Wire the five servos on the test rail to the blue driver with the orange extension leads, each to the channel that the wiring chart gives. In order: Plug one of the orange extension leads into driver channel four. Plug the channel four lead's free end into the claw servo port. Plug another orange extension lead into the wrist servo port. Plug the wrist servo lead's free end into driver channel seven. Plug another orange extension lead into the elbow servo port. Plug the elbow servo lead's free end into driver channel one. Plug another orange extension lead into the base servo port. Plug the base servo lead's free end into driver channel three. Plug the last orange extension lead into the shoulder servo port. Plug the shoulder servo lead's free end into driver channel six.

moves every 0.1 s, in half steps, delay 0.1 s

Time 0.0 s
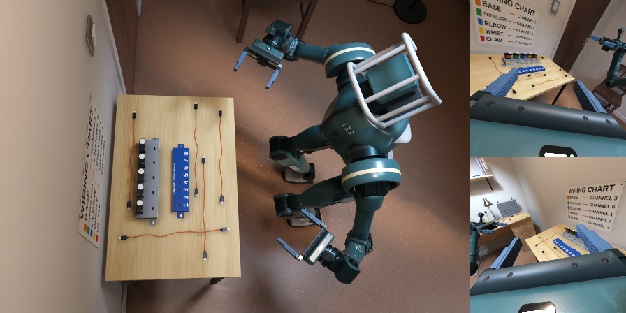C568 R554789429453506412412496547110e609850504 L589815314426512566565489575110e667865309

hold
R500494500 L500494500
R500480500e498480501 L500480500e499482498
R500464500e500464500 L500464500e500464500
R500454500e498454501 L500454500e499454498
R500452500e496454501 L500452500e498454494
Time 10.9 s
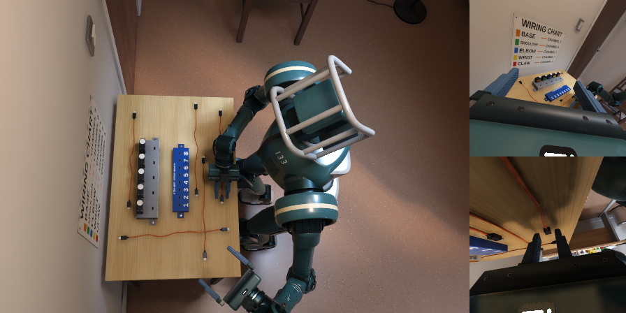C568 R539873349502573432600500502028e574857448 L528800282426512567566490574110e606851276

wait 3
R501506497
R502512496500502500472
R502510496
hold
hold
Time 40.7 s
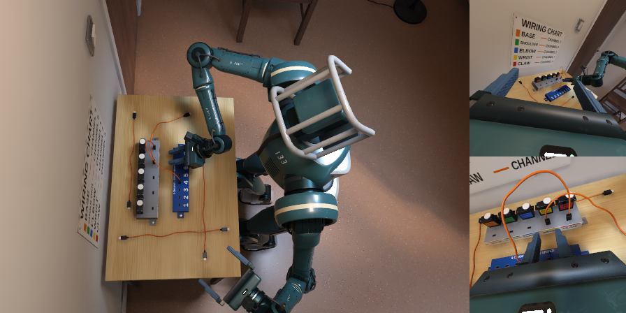C568 R491853380420560496496500600034e514795450 L528800282426512567566490574110e606851276

R567448504
R543466500
R516486499
hold
R500500500
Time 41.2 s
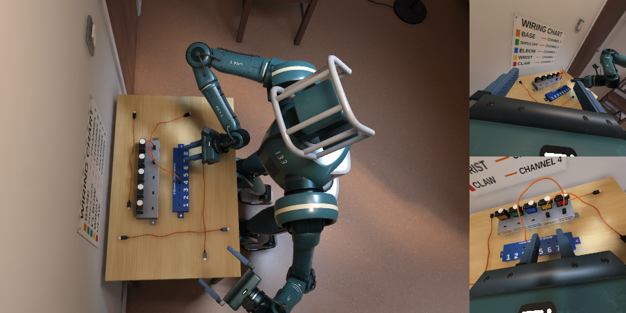C568 R503844380420560496496500600034e513792447 L528801282426512567566489574110e606851276

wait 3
R500476500
R499450506503500498500
R498438523522506486500e498434501 Le502500499
R499442542540512474500e500396488
R499460560547512462500e512382500
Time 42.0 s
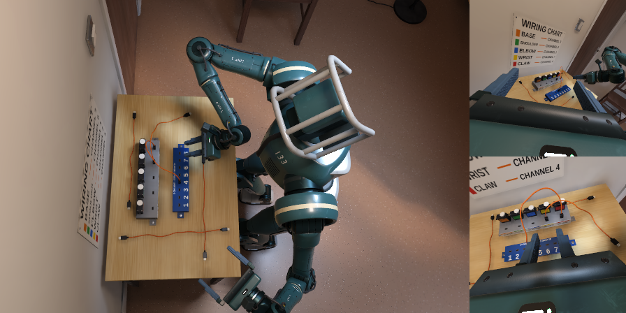C568 R503835383423564502497494600034e513784448 L528800282426512567566490574110e606851276

R502482575546512453500e524390515
R501494585541510447500e529426529
R500498584537508443500e524466544
R501500585528504441500
R502500587520502439500
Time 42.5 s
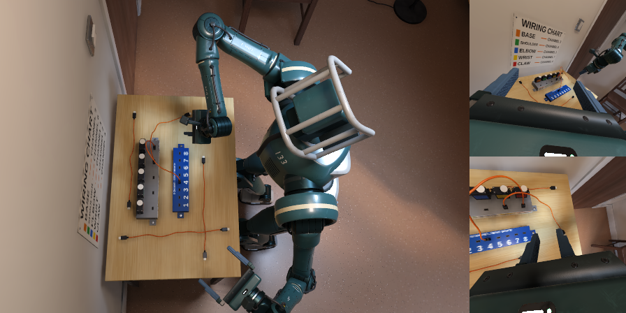C568 R503829403458582538495456590034e518762453 L528800282426512567566490574110e606851276

R503502592513500436500
R501506593509500437500e530500552
R501524585503500438500e522506538
R500542569497500440500e508532526
R501566545489500440500e490552507
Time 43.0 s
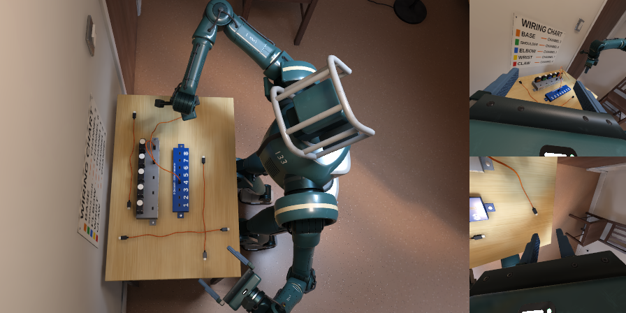C568 R503832427509588547469457585034e525764468 L528801282426512567566489574110e606851276

R502584521483502442500
R502592506478504445500
R501590502475506452500
R500570500482504469500
R500544500490502485500
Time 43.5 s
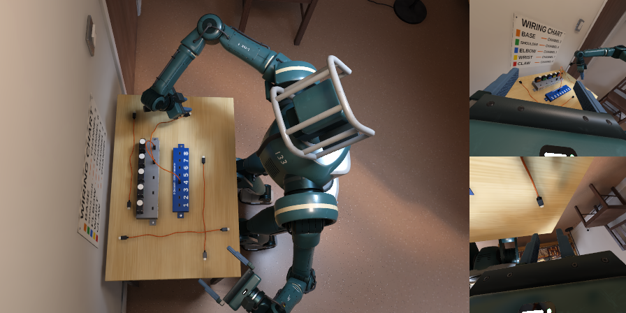C568 R503853433555577532457493590034e520782466 L528801282426512567566490575110e606851276

R499520498
R500508500
hold
R500502500
hold
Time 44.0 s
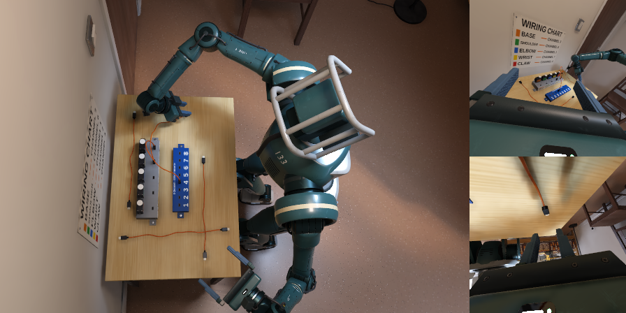C568 R503860433561574529457500590034e519787464 L528801282426512567566490574110e606851276

hold
hold
R498522501498498501494e493506490
R497546502e494518487
R495556503498498501500e496526486
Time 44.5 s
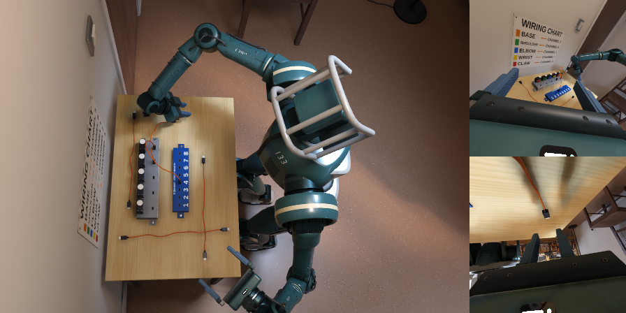C568 R503863433560574529457500590029e519787463 L528801282426512567566490574110e606851276

R497550502
R498532501
R500514500
R498502501
hold
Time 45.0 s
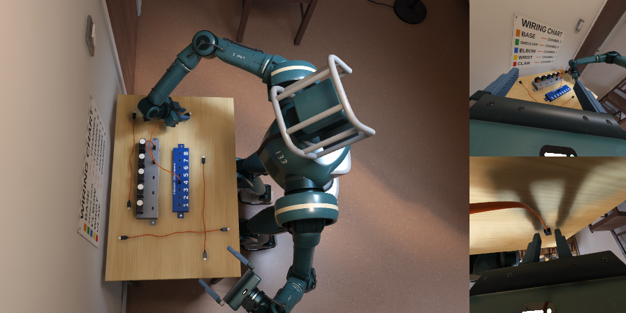C568 R502872434560575529456500590028e518793460 L528801282426512567566490574110e606851276

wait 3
R501506502502498499500
R504510502501498497472
R504508502
hold
hold
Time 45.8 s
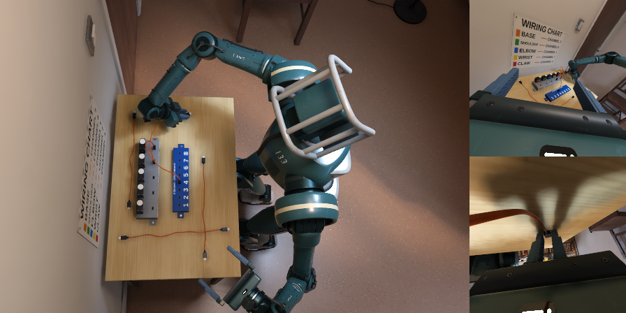C568 R503873434560574530455501589013e518794460 L528800282426512567566490574110e606851276

hold
hold
R500496500
R500476500
R500448500499500503500
R500418500494504513500e519442543 Le499500498
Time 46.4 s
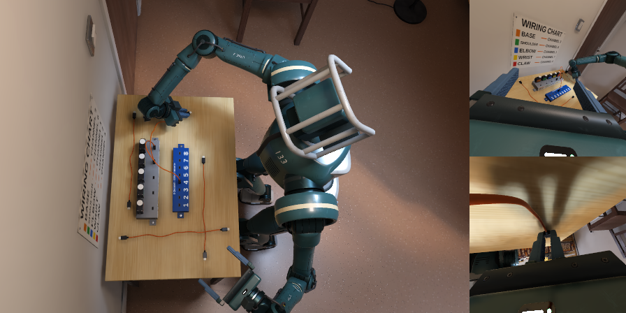C568 R503870434560574530455500589012e518793461 L528801282426512567566490574110e606851276

R500398500489508524500e534426564 Le498500497
R500390500485510532500e550430572
R498390497484512537500e562438572
R497394488483512540500e561446560
R497402473484512541500
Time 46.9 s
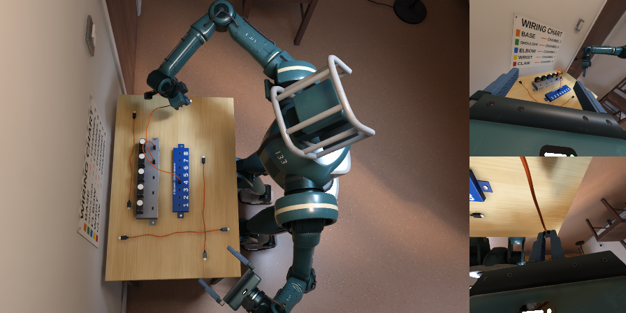C568 R502842434538591515463500593012e529776477 L528801282427512567566489574110e606851276

R495432441485514546500
R491466410484514549500
R489486395485514550500e489480483
R489496392485514550500e479476471
R491502391488514551500e463480455
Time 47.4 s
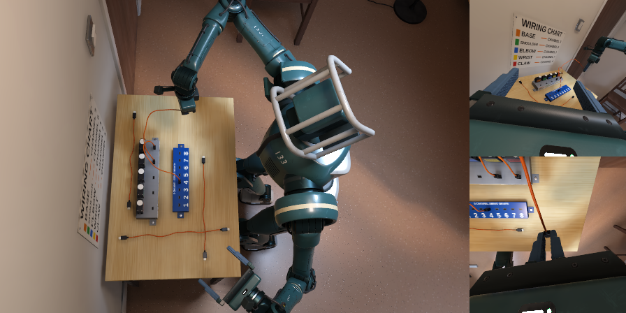C568 R501829413495600500475499597012e536768482 L528801282426512567566489574110e606851276

R489506392488514551500
R490520397490512550500
R492540407491512549500
R494570439492512546500
R499596472494512542500
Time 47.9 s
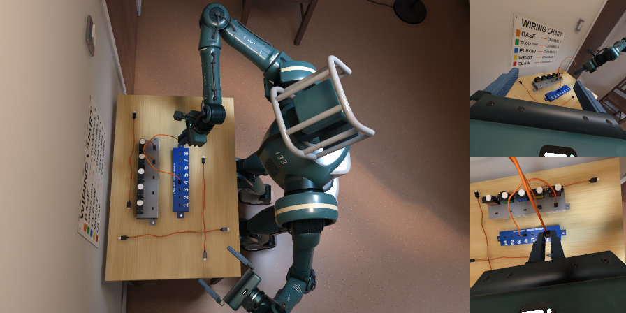C568 R498835386450587494487499599012e522765464 L528801282426512567566490575110e606851275

R501610490495510539500
R502606496497508535500
R502580499499506524500
R501550502500504512500
R499526503
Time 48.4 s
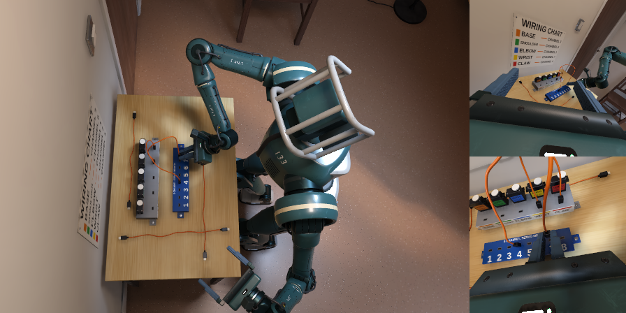C568 R498859384427568496495500600012e513787448 L528801282426512567566489575110e606851275

R501510502
R500504500500500500500
hold
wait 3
R501502502
R503506501499500503500
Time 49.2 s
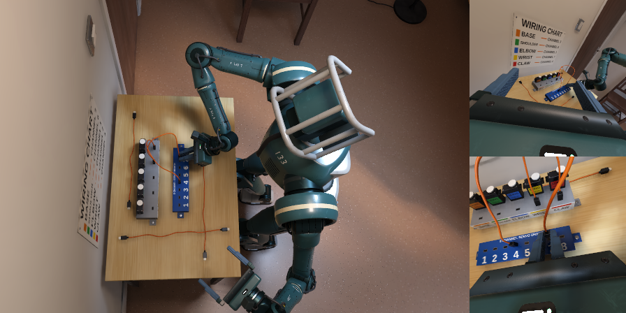C568 R498862384426567496495500600012e513790447 L528801282426512567566490574110e606851275

R504510499499502503500
R503510498499502503500
R502510499
R500510500
R500510500
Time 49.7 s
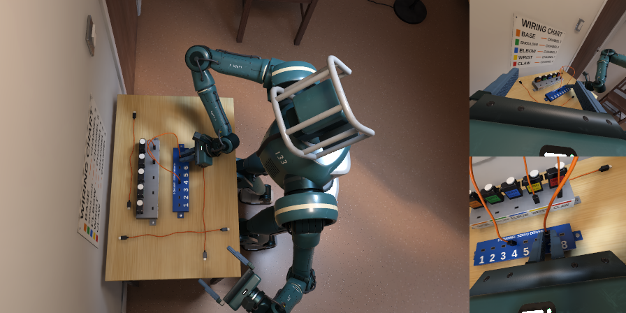C568 R499864384425566497496500600012e513792446 L528801282426512567566489574110e606851275

R499510498
R497510499
R497510499
R498512501
R498516501
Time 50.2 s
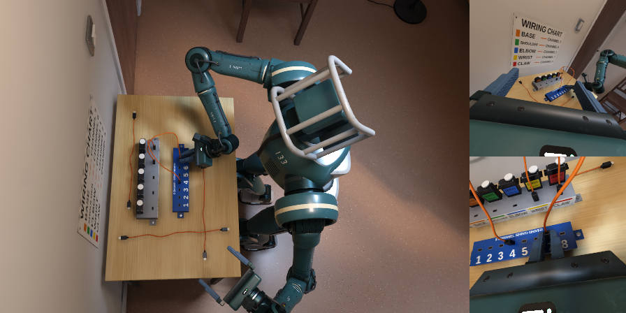C568 R499866384425566496496501600012e513794445 L528800282426512567566490574110e606851275

R498518501
R499518503
R501514502
R501514502
R501516502
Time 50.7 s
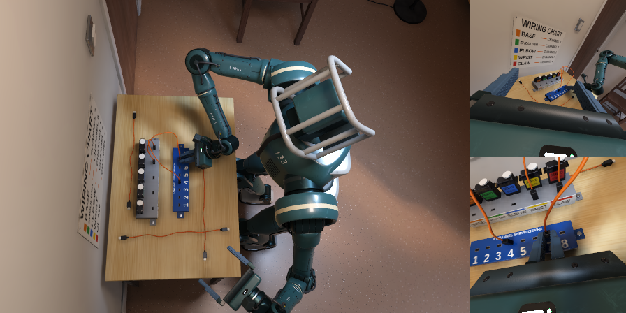C568 R499868384424565496496501600012e513795445 L528800282426512567566490574110e606851276

R501518502e500502493
hold
R499518503501500494500
hold
hold
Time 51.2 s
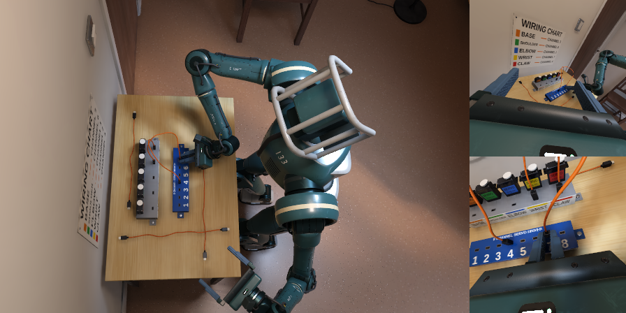C568 R499868384423564497496501600012e513795444 L528800282426512567566490574110e606851276

R501508502
R503500501
R503498501
hold
hold
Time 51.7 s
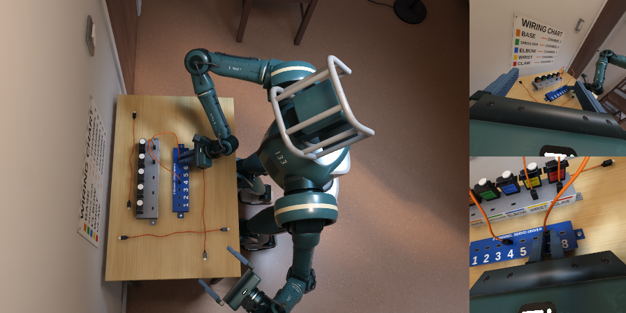C568 R499868384424565497496500600012e513794444 L528801282426512567566489574110e606851276

hold
R504500499500500500510
R504500499500500500507
R504500499
R504498499
R512490500
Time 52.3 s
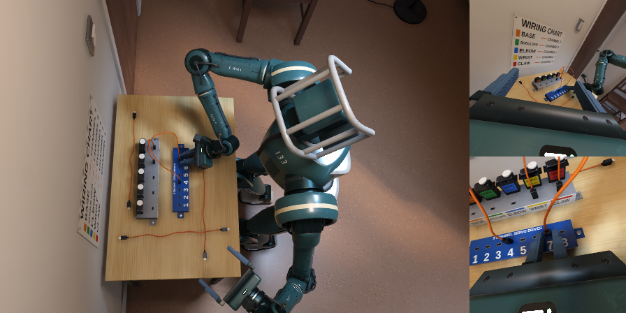C568 R499868384425566497496500600019e513795444 L528800282426512567566490574110e606851276

R519482500
R529472500501500497500
R537460502498500494500
R538438504492504484500
R533418502483508470500
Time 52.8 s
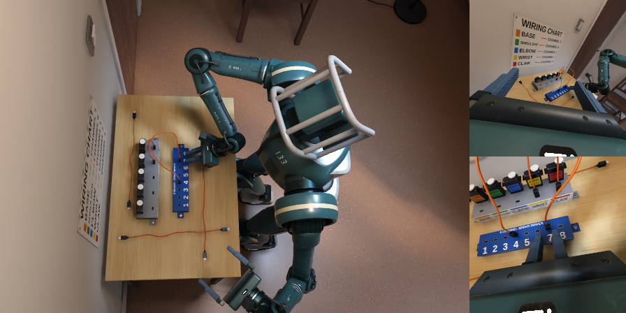C568 R506862384426567496496501600019e512792444 L528801282426512567566489574110e606851276

R520410501475512462500
R507408503466514460500
R489408509460518469500
R473414518459524477500
R450440533456528484500
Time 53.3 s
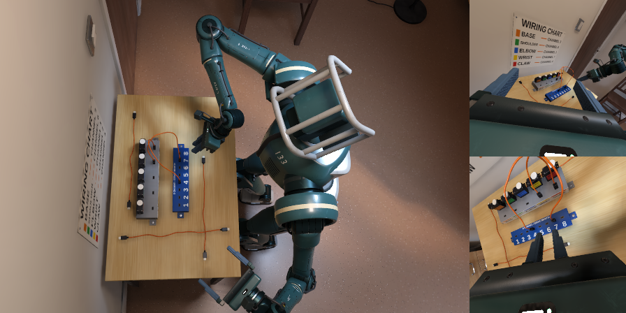C568 R510838385449584483511526596019e521778466 L528801282426512567566490574110e606851276

R431472548453530490500
R424492555453536497500
R425498554456538502500
R427500553455538501500
R428502554455538494500
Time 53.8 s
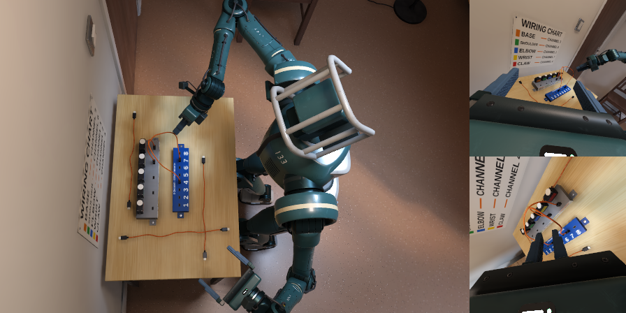C568 R493829397447576463539561569019e542783490 L528800282427512567566490574110e606851276

R428502554456534481500
R429502552458530472500
R429502552459526467500
R429500552461524463500
R428500554466524460500
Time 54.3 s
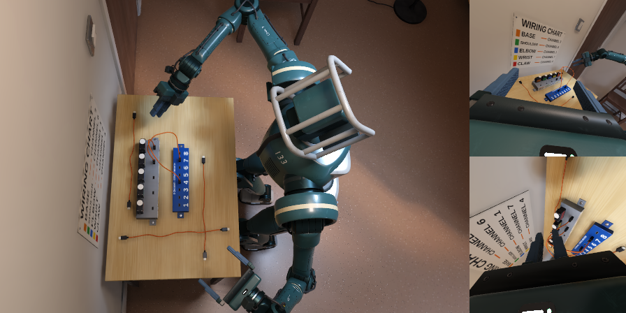C568 R473829412448569450568569525019e552786496 L528800282426512567566490574110e606851276

R429504552467524457500e466502481
R430514550469524456500
R434530548471524457519
R454562535476524456500
R476588518479522457500
